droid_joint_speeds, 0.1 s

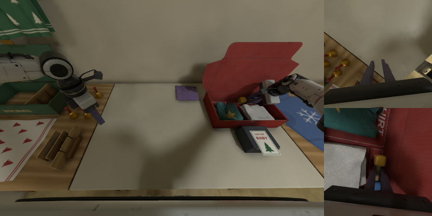R joints 74 43 -98 19 -61 50 -123, 651 -578 32, 45 0 -89, 89 0 45, 15. L joints 115 57 -123 111 98 -75 9, 425 286 142, 0 0 -100, -65 -76 0, 28. Torso joints 347. Base. Head 0 50. Camera 147 0 551, 64 0 -77, 0 -100 0

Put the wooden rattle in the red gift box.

[-0.11, -0.29, 0.14, -0.58, 0.14, 0.12, -0.34, 0.92, 0.00, 0.00, 0.00, 0.00, 0.00, 0.00, 0.00, 0.78, 0.000, 0.000, 0.000, 0.00, 0.00, 0.00]
